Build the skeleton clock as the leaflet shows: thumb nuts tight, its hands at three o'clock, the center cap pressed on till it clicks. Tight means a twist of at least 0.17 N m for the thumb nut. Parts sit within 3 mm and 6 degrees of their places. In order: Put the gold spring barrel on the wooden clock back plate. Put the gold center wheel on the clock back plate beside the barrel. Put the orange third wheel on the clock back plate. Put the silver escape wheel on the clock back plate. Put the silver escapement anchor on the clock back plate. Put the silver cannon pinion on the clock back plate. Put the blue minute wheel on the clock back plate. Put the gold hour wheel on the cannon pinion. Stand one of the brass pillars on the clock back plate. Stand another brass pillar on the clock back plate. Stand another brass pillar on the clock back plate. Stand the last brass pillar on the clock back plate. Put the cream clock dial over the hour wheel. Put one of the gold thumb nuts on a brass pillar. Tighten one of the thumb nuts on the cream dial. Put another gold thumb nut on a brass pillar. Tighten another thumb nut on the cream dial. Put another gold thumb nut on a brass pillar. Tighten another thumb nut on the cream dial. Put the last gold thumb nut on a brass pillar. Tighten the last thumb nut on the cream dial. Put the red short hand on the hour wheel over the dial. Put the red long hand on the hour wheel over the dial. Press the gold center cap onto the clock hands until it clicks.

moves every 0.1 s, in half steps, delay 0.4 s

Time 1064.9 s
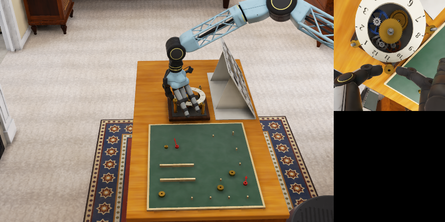C537 R503777630500600500560500420027t500474657i530625657m500524660r470625657e607661632

Rt500501499i500498502m500496498r500497502
Rt500503498i500494505m500493496r500493506
Rt500505497i500493506m500491495r500493506
R497504502499524498500i500492506m500492496r500492506
R497504502499560498500t500505498i500492506m500491496r500492506
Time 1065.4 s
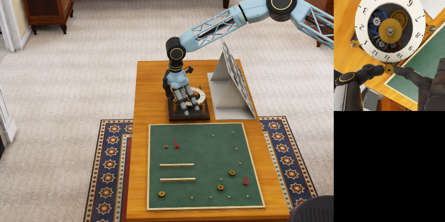C537 R503777630500600500559500420022t500475658i530624657m500520660r470624658e607661632

R497502502500586500500i500492506r500492506
R497502502500596500500i500492505r500492505e503464486
R498504501500598500500i500492505r500492505e502466485
R498504501500598500500t500505498i500492505r500492505
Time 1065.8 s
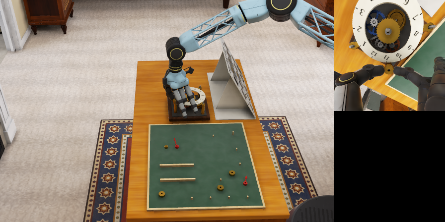C537 R503778630501600500544499410020t500476657i530615665m500519659r470614665e606660630

R498502501500598500500i500492505r500492504
R498502501500598500500
R498504501500596500500
R500504500500596500500r500495502
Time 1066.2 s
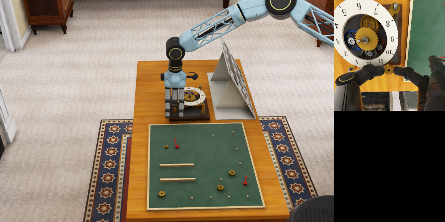C537 R503778630500600500478500402019t500476657i530605671m500519659r470605672e604657626

R498502501499598498500
R497502499499598498500e498470473
R497502499502600499500e498470473
R499502498502602499500e498468469
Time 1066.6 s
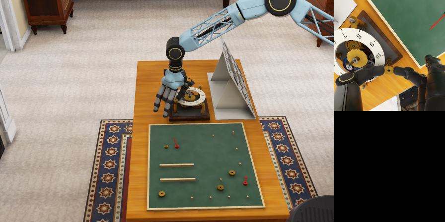C537 R504777631500600500422500438019t500476657i530600675m500519659r470598675e602653620

R499502498500602500500
R496504498500602500500
R496504498500602500500
R496504498500586500500
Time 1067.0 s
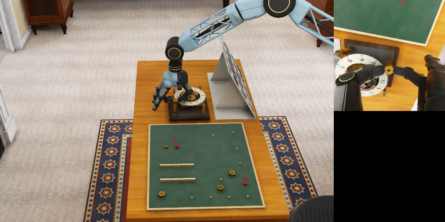C537 R504777631500600500400500503019t500477657i530600675m500519659r470595676e599651614

R496502498500550500500
hold
R496504498
hold
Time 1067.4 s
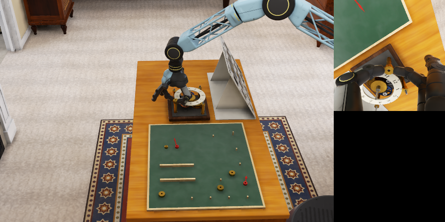C537 R504777631500600499424500565019t500477657i530600675m500519659r470595676e597649607

Rm500492497
Rt500502500m500497499
Rt500499500m500499500
Rm500501500
Rt500499500
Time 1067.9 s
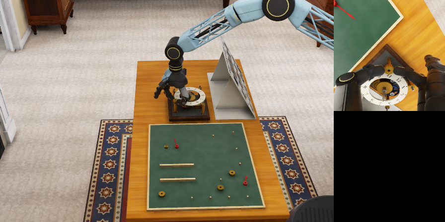C537 R504777631500600500430500571021t500476658i530600675m500520660r470595676e597649606

Rt500499499m500501499
Rt500497499m500502499
Rt500494500i500506497m500506500r500507497
Rt500496501i500514491m500506500r500518490
Ri500513491r500520488
Ri500512492r500518488
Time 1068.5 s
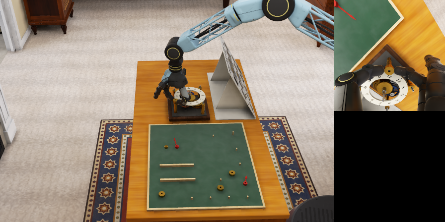C537 R504777630500600499429500571024t500474657i530600675m500522659r470595676e597649606

Ri500513490r500513491
Ri500510492r500509493
Rr500505496
R497504502500498500500i500503497
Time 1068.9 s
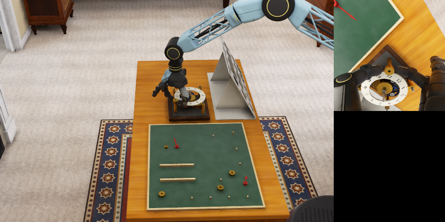C537 R504777630500600500429500571034t500470658i530614666m500528660r470615665e597649606

R498504501500468500500r500501499
R498506501500430500500
R498506501500404500500
R498504501500398500500r500503497
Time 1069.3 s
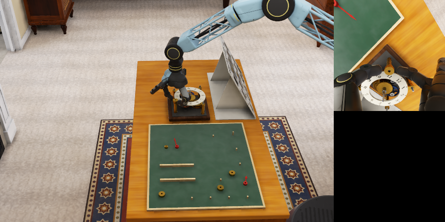C537 R504777630500600500428500570034t500470658i530624658m500528660r470624657e597649606

R497502499500400500500e525494538
R498502501500402500500e524496539
R497504502499402498500
R496502500500402500500
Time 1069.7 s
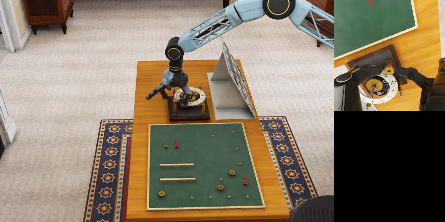C537 R504778630500600500402500520034t500470658i530624657m500528660r470622660e599650612

R497504499500404500500
R498504501500404500500
R498506501500404500500
R496504500500402500500
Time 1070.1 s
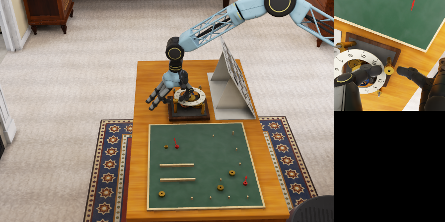C537 R504777630500600499412500453034t500470658i530624657m500528660r470622659e601653619

R498504501500402500500e522504536
R497504502500404500500
R498506504500404500500
R496502500500404500500
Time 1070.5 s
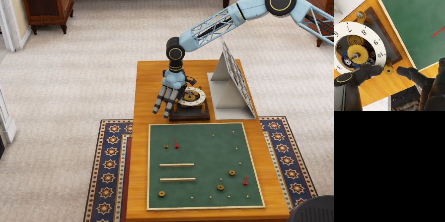C537 R504777630500600500469500405034t500470658i530624657m500528660r470622659e603655624

R497504499499406498500
R496506500499420498500
R497506502500454500500
hold
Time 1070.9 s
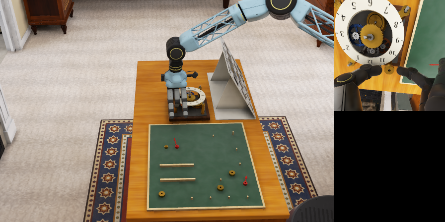C537 R504777630500600500527500404034t500470658i530624657m500528660r470622659e606659630

hold
Rt500503500m500498500r500502498
Rt500505500m500496500
hold
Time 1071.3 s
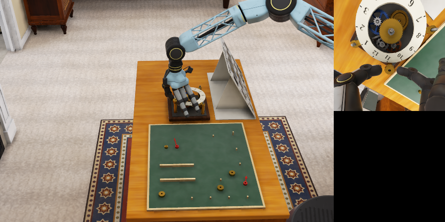C537 R503777630500600500560500420034t500470658i530624657m500528660r470622659e606661632

Rt500504500m500496500r500503497
Rm500496500
Rt500503500m500496501
Rt500503500m500496501
Rt500499499m500499499
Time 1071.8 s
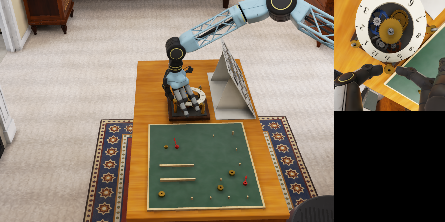C537 R503777630500600500560500420027t500474658i530624657m500524660r470621660e606661632

Rt500501498i500496504m500496497r500502499
Rt500504497i500493506m500492495r500497502
R497504499500514500500i500493506r500493506
R497502502500546500500t500505498i500492506m500491497r500492506e508478498
R497502502500576500500t500505498i500492506r500492506e504470491
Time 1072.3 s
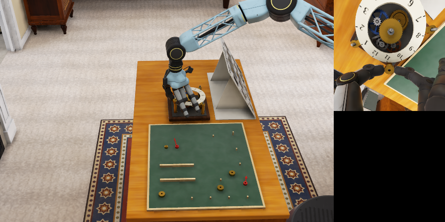C537 R503778630500600500560500420022t500476657i530623658m500521659r470621660e606661632

R497502502500594500500i500492506r500492505e501466483
R497502502500598500500t500506498i500492505r500492505e499462479
R497502499500598500500i500492505m500491496r500492505
R497502499499596498500i500493504r500492505
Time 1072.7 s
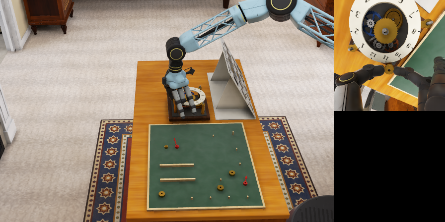C537 R503778630500600500535500407020t500477657i530614665m500520659r470613667e606660631

R497504499499596498500i500493504r500493504
R497504499500598500500
R497502499500598500500i500495502
R497502499502598499500
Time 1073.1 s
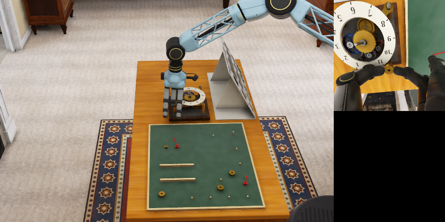C537 R503777631500600500469500405019t500477658i530605672m500520659r470603673e604656625

R497502499502596499500i500496501r500499500e498470473
R497502499500596500500i500496502
R497504499500598500500r500498500
R497502499500600500500r500497501
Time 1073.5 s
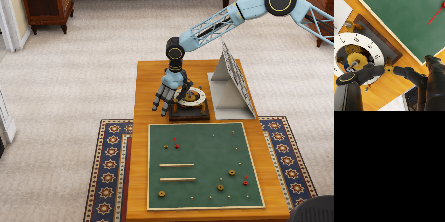C537 R504778631500600499416500446019t500477658i530598675m500519659r470599675e601653619

R496502498500600500500
R497502499500602500500
R496504498500600500500
R496504498502570499500
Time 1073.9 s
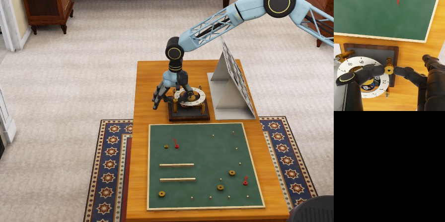C537 R504777631500600500402500521019t500477658i530594677m500519659r470596676e599651613

R496502498500532500500
hold
hold
Rt500504498m500494497r500499501
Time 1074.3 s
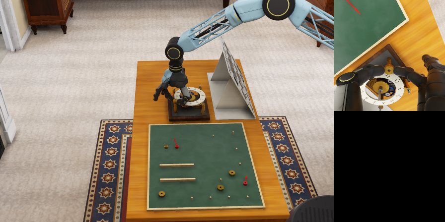C537 R504777630500600500429500571019t500477658i530594677m500519659r470595676e597649607

Rt500502499m500496498r500499500
Rt500501500m500499500r500500499
Rt500499500m500499500r500501500
R496504500m500500499r500501500
Rt500499499m500500499
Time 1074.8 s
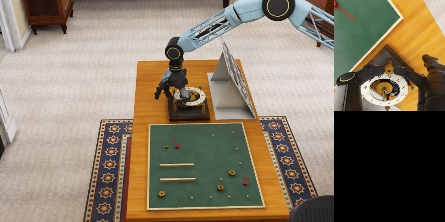C537 R504777630499600499430500571020t500477658i530594677m500520660r470594676e597648606

Rt500499500m500501500
Rt500495500m500504500
Rt500493500i500514493m500507500r500513493
Rt500495500i500519489r500517491
Rt500498500i500518489m500503500r500517490
Ri500515489r500516489
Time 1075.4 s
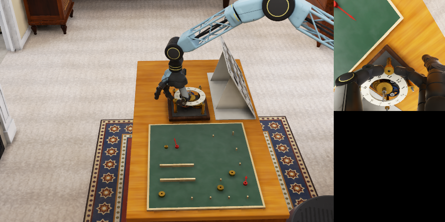C537 R504777630499600499430500571023t500475658i530594677m500522660r470595676e597649606

Ri500513490r500512490
Rr500509493
Ri500505496r500504496
R498504501499484498500r500503497
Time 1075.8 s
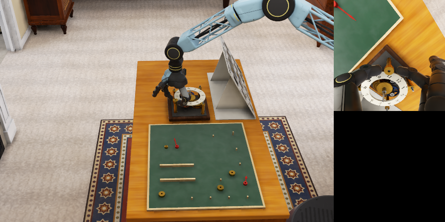C537 R504777630499600500430500571034t500470658i530613666m500528660r470613667e597649606

R497504499499448498500i500501499r500505496
R498504501500416500500r500503497
R498504501500400500500e525490538
R497504499500398500500r500505496e525492541
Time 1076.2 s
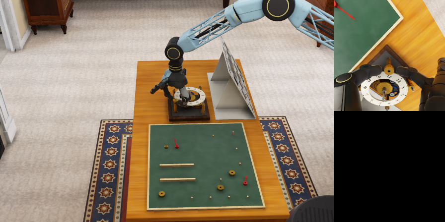C537 R504777630500600499427500569034t500470658i530624658m500528660r470620661e597649607

R498506501500400500500r500503497
R496504500500402500500
R498504501500402500500r500505496
R497504502500402500500r500503497
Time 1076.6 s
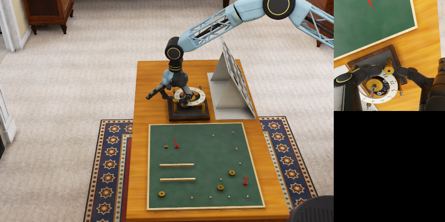C537 R504777630500600499402500521034t500470658i530624657m500528660r470620661e599651613

R498504501500404500500
R496504500500404500500r500505496
R496504500500404500500r500505496
R497504502499402498500e523506535
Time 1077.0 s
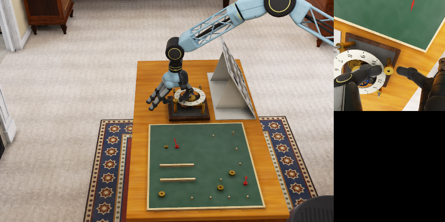C537 R504777631500600500416500446034t500470658i530624657m500528660r470621660e602653619

R498502501499402498500e524506537
R498504501500404500500
R496504500500404500500
R497506499500406500500
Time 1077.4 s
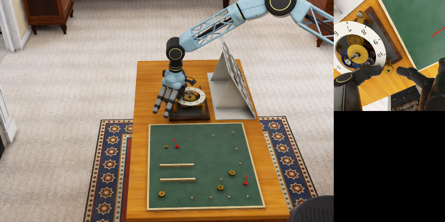C537 R504777631501600500469500405034t500470658i530624657m500528660r470624658e604656625

R497506499498408501500
R498504501500436500500
R497502502500472500500
hold
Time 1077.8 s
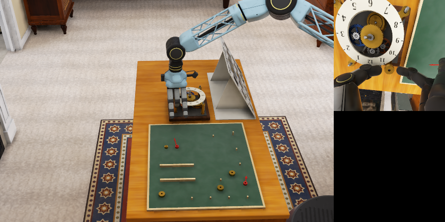C537 R503777630501600500527500404034t500470658i530624657m500528660r470624657e606660630

Rt500501500m500499500
R498504501t500505500m500496500
Rm500495500
Rt500504500m500495500
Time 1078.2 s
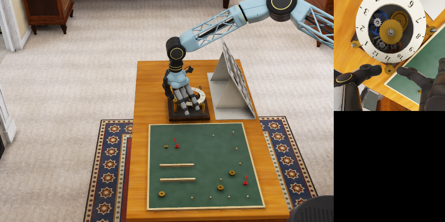C537 R503777630500600500560500420034t500470658i530624657m500528660r470624657e607661632

Rt500503500m500495500
Rt500503500m500495500
Rt500503500m500500501
Rt500504500m500501500
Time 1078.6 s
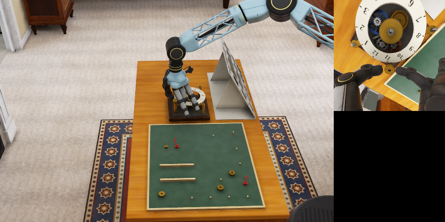C537 R503777630500600500560500420027t500474658i530624657m500524660r470624657e607661632

Rt500500499m500496498
Rt500502498i500494505m500492496r500497503
R497504499500502500500t500503497i500493506m500488495r500493506
R498504501500528500500i500492506m500490496r500493506
R497504502500564500500t500505498i500492506m500490496r500492506e505476492
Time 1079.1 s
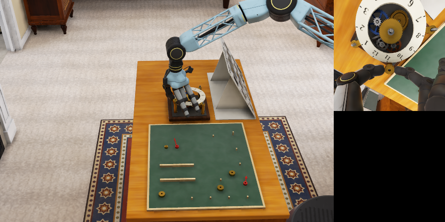C537 R503777630500600500560500420021t500477658i530624657m500521660r470624657e607661632

R497504502499588498500i500492506r500492506
R497504502499596498500i500492505r500492506
R497504502500598500500i500492505r500492505
R498504501502598499500i500492505r500493505
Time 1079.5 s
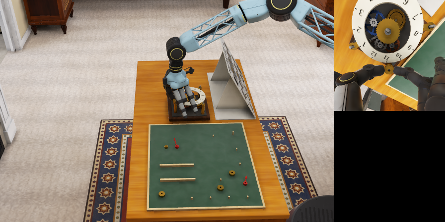C537 R503778630500600500543500410019t500477657i530615664m500519659r470617664e606660631

R498502501500596500500i500492505r500495503
R497504499500596500500i500492504r500496502e499466479
R498504501500598500500i500493503r500499500
R498504501499598498500i500494503r500498501
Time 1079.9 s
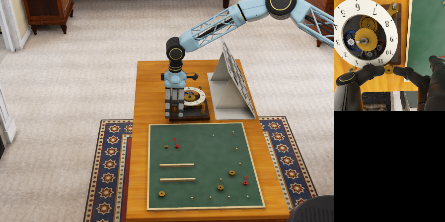C537 R504777631500600500468500405019t500477657i530605671m500519660r470607671e604657626

R497504499499598498500r500496502
R497502499500596500500
R497502499502596499500
R497502499502598499500r500497501
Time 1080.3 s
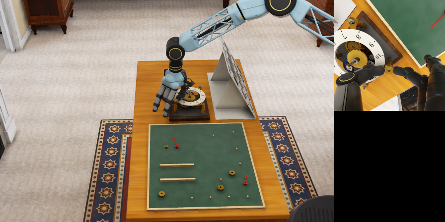C537 R504778631500600499416500446019t500477657i530596676m500519660r470603673e602654621

R497504499500600500500
R499502498500602500500r500497501e499470471
R496502498500602500500r500497501e499472471
R496504498500588500500
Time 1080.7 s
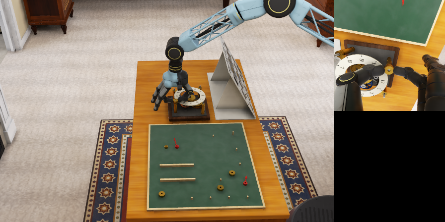C537 R504778631500600500401500512019t500477658i530595676m500519660r470598675e599651614

R496502498500550500500
hold
hold
Rt500504498m500492497
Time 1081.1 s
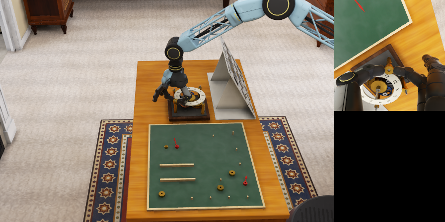C537 R504777630500600499424500566019t500477658i530595676m500519660r470595676e597649608

Rt500502499m500497499
Rt500499500m500499500
Rm500500499
R496504498t500499500m500500499
Rt500499500m500501499
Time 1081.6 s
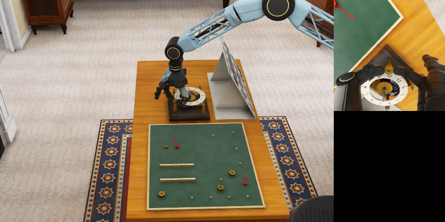C537 R504777630500600499430500571021t500476658i530595676m500520661r470595676e597649607

Rt500497500m500502500
Rt500494500i500507497m500507500r500507497
Rt500495500i500517491m500507500r500518490
Ri500518489m500504500r500520488
Ri500515490r500518488
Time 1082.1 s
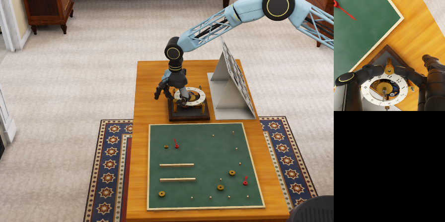C537 R504777630500600499429500571024t500475658i530595676m500522660r470595676e597649607

Ri500513490r500513490
Ri500511491r500508493
Rr500505496
R498506501500498500500
